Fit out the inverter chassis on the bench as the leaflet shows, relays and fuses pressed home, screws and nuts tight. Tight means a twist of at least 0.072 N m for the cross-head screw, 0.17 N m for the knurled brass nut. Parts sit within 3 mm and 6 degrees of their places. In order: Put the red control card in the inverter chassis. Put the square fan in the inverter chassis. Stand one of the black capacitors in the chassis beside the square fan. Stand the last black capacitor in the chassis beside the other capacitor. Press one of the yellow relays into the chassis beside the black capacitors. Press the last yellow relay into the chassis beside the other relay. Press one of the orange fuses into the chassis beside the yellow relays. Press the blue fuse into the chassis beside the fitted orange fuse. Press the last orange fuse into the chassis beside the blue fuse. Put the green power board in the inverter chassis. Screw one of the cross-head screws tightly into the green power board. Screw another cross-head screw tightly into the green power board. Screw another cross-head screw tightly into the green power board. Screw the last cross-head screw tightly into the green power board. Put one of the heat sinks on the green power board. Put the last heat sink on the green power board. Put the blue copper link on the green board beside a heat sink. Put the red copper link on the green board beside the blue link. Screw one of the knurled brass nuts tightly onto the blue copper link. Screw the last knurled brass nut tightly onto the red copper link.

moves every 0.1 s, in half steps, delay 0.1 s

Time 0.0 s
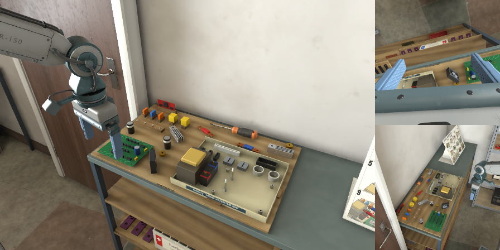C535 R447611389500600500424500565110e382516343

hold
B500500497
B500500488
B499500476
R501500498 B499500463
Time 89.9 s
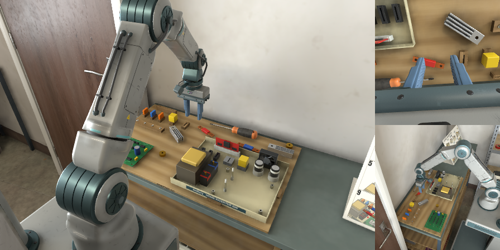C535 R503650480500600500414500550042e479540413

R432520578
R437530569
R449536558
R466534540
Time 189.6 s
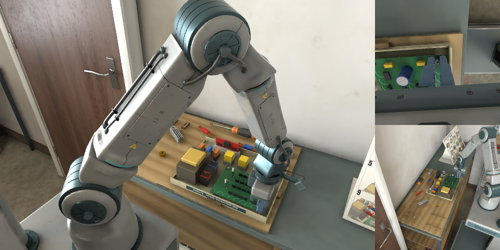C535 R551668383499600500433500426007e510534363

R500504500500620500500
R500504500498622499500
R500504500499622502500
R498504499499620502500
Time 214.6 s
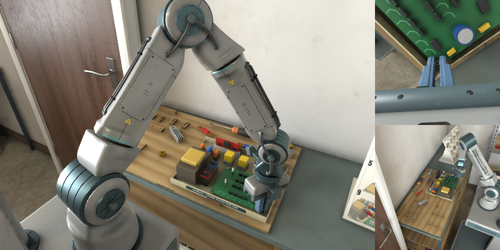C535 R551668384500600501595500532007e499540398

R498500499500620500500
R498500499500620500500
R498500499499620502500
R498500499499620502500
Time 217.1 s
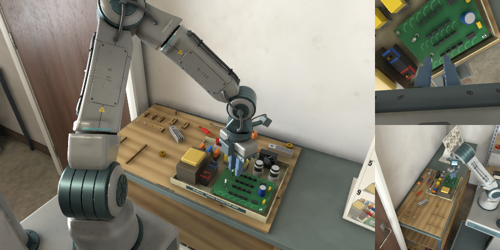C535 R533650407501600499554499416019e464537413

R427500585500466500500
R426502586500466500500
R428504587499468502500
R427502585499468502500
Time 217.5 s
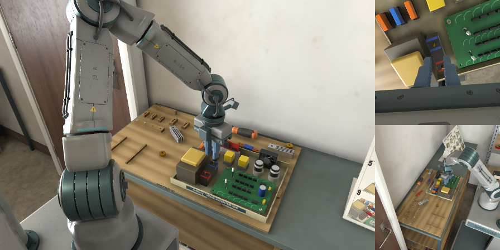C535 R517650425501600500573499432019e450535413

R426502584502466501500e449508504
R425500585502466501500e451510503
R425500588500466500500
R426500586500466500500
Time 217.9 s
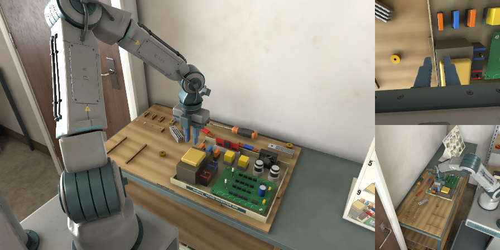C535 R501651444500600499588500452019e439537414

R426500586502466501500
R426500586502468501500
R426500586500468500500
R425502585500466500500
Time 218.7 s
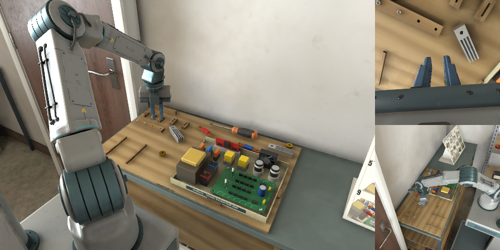C535 R469652482501600500600499502019e426547420

R444550569500464500500
R455558555502470501500e490554536
R471550536502480501500
R485534521502488501500
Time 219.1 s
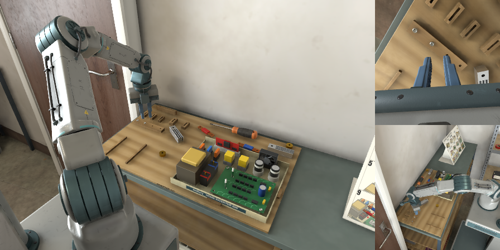C535 R456661497501600499596499528019e423558428

R495516509502494501500
hold
hold
hold
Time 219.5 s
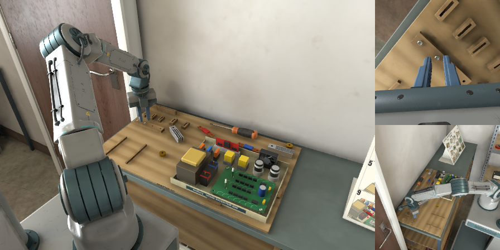C535 R454666500500600500594500533019e423562430

R500508500
R497516501
R499520502
R500516500
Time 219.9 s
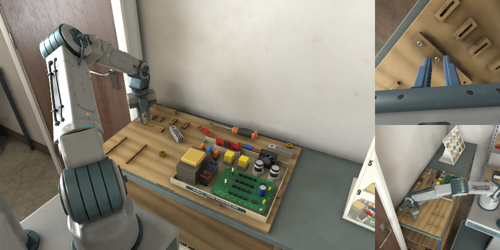C535 R454668500500600500594500533019e423563431

R501510498
hold
hold
R500498500500500500481
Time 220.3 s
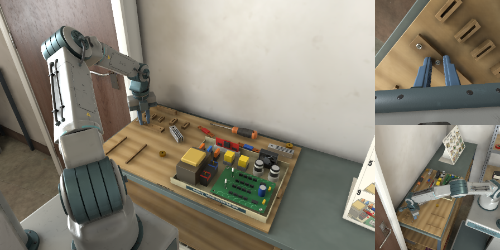C535 R454670500500600500594500533019e423564432

hold
hold
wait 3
R502490501
R502482501
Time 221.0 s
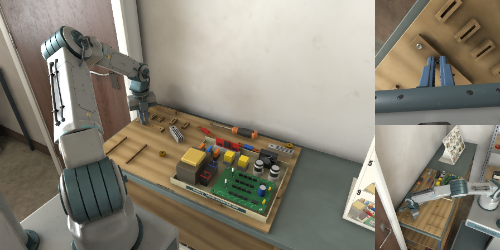C535 R454670500500600500594500533008e423564431

R500478500
R499480497
R501486498
hold
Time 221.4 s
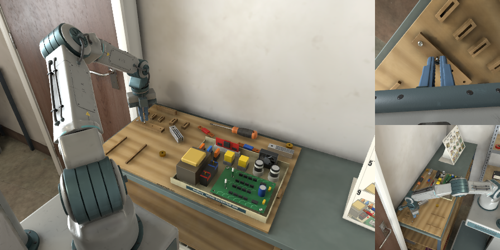C535 R454666500500600500594500533008e423562430

hold
hold
R507492492500488500500
R517482484500474500500
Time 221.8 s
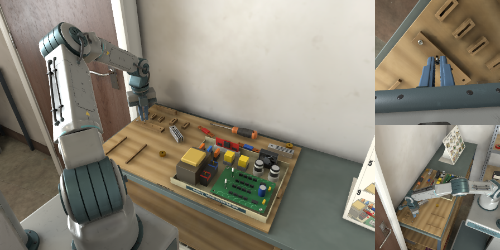C535 R454665500500600500594500534008e423561430

R533472473500458500500
R547468461500442500500
R557470453500426500500
R560478448500416500500
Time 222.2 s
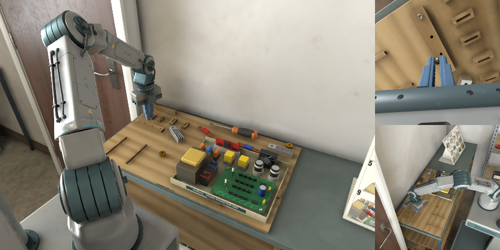C535 R462659493500600501576499565008e428554427

R567486445500408500500
R572490443497402501500
R578494437497400501500
R582498435500400500500e570466473
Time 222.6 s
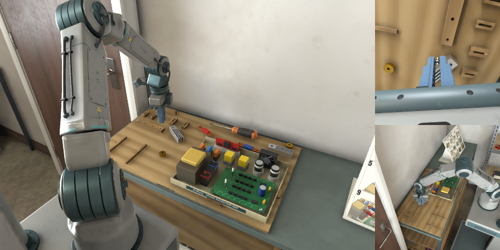C535 R476656481500600500516500599008e442543421

R583498433500400500500
R583500433500400500500
R582502435500402500500
R579500436500402500500
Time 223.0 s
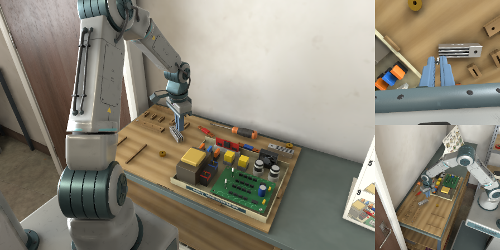C535 R494656466499600501445499583008e458536414

R580498434498400499500
R585498433498400499500
R585498433500400500500
R584498432500400500500
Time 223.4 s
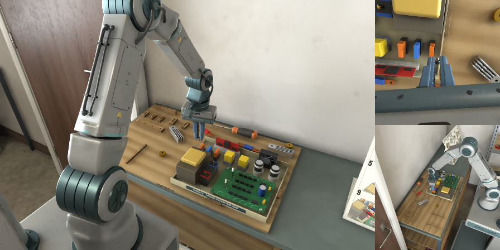C535 R511656451500600500403500524008e474533405

R583498433500402500500
R583500433500402500500
R584502434500400500500
R585502437500400500500
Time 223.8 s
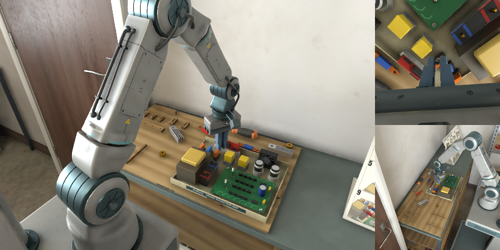C535 R530656436499600500412499452008e489532394

R583500436500400500500
R582500435500400500500e551510447
R576500436500402500500
R572502443501402498500
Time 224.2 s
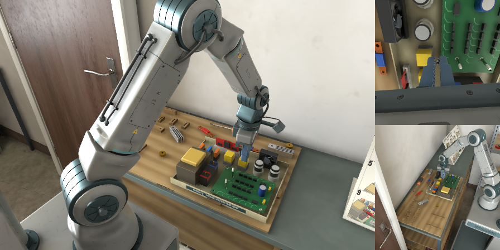C535 R548656422499600499468499405008e502534383

R563504450501404498500
R553510455500410500500
R548522459500422500500
R547532465500436500500e557538445
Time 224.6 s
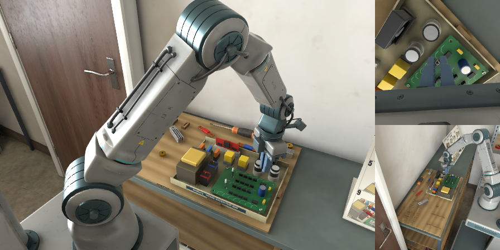C535 R561658412500600499535499406008e512537371

R530532478500456500500e550538449
R513528489501474498500e532528466
R501516498501488498500e516514486
hold
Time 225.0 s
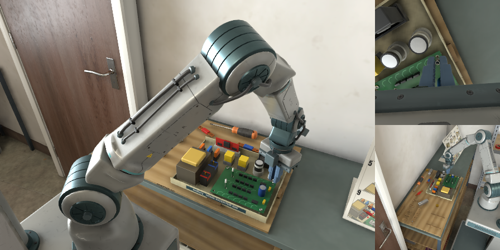C535 R567664408501600500561499421008e521544362

hold
hold
hold
hold
R500504500499500502500
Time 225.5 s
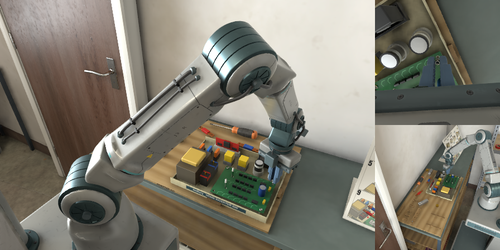C535 R567664408501600500561500421008e522545361

R500506500e509510494
R500506500e510510487
R500506500e509508489
R500506500e508508491
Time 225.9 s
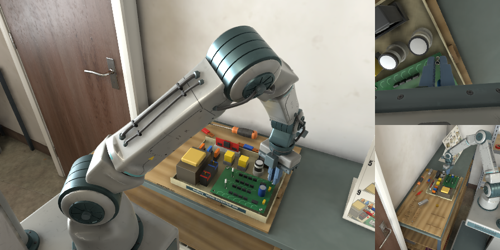C535 R567665408500600499561500421008e523546360

R499506502e508508491
R500504500e506508490
R499506497e506508490
Re506506494
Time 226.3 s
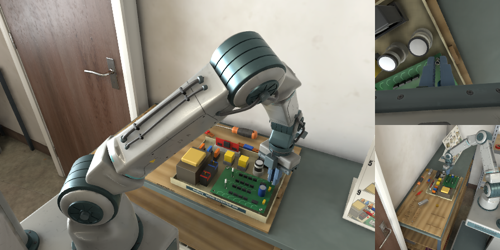C535 R566666408500600500561500421008e525548358

hold
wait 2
R499502497
R498496496
hold
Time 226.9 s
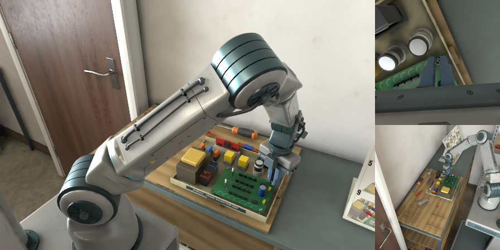C535 R566666408500600500561500421008e525548357

hold
R498502499
R498506499
R498508499
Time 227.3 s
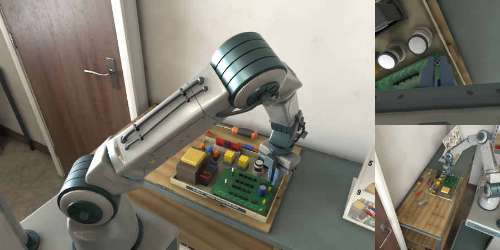C535 R566666408500600500561500421008e525548357

R498510499
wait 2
R500504500
R502498501
R502500501
R502502501
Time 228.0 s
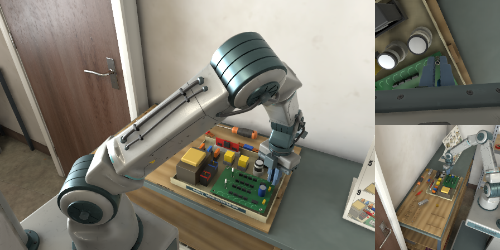C535 R566666408500600499561500421008e525548357

R502504501
R500506500
R500506500
R500506500
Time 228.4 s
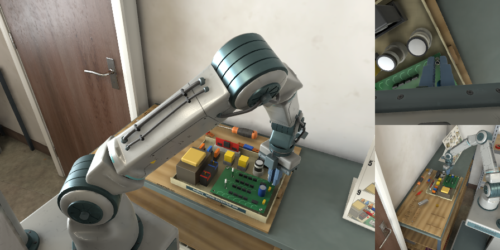C535 R566666408500600499561500421008e525548357

hold
hold
hold
R500504500
R500508500
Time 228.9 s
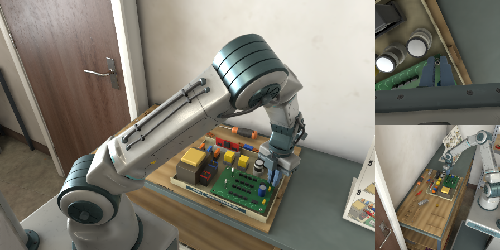C535 R566667408500600499561500421008e526549357

hold
hold
R502502501500548500500
R503502499500598500500
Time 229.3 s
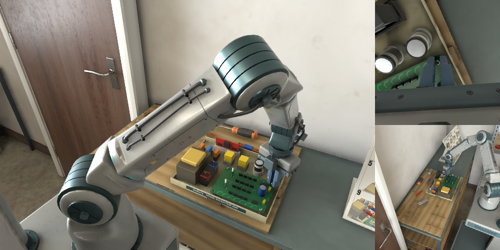C535 R566668408500600499561500421008e526549357

R503504499498618499500
R500504500498620499500
R500504500498622499500
R500504500498622499500
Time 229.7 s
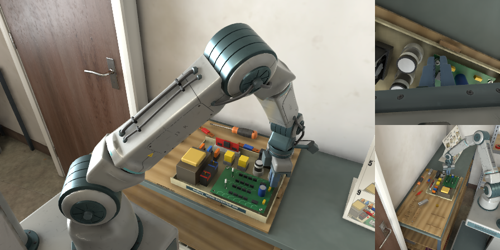C535 R566668407499600499486499401008e522546365

R500504500498620499500
R500504500500620500500
R500504500500620500500
R500504500498620499500
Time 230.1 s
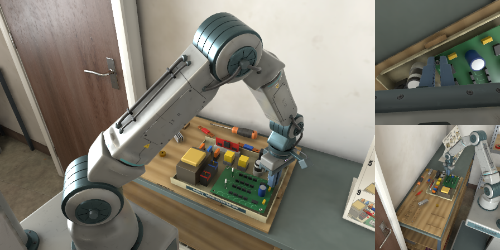C535 R566668407499600500409499459008e517543375

R499504502498620499500
R497504501500620500500
R499504502500620500500
R499504502500620500500
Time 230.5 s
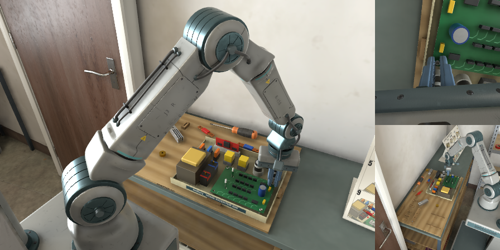C535 R565668407499600500406499535008e514543382

R499504502500622500500
R499504502500622500500
R499504502499620502500
R499504502499620502500
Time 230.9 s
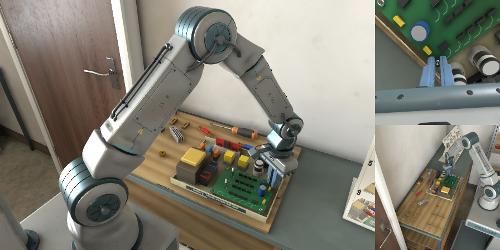C535 R565668408500600501469499595008e510543391

R499504502498620499500
R499504502498620499500
R499504502500620500500
R501504503500620500500
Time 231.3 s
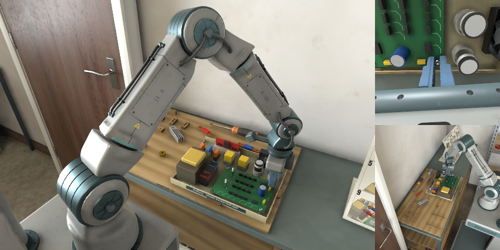C535 R565668408500600500554500584008e505545400

R502504501500622500500
R502504501500622500500
R502504501498620499500
R502504501498620499500
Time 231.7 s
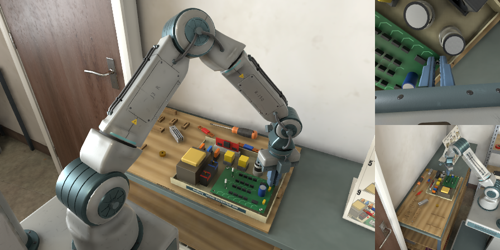C535 R566668409500600500599500510008e501549408

R502504501500620500500
R502504501500620500500
R503504499498620499500
R501504498498612499500e481534540
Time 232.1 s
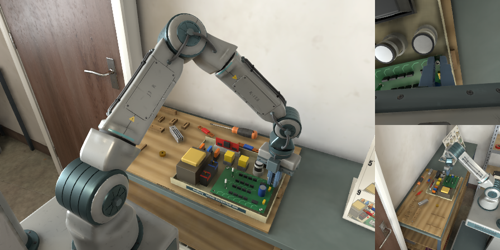C535 R566668408499600500571500429008e498555416

R501504498498572499500
hold
hold
R500504500500500500500
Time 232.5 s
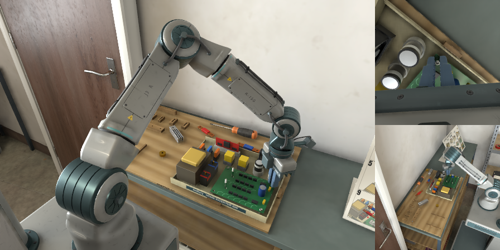C535 R566668408500600499524499403008e495559422

R500504500500500500514
R500504500500500500508
hold
R500500500
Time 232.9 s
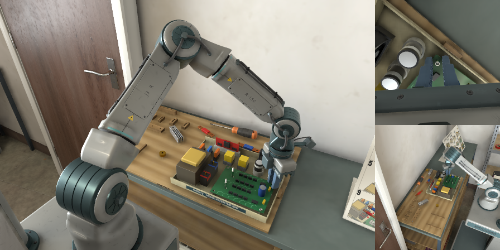C535 R566669408500600499524500403016e495559422

R500498500500492500500
R498490499500450500500
R497484501500406500500
R498488499500384500500
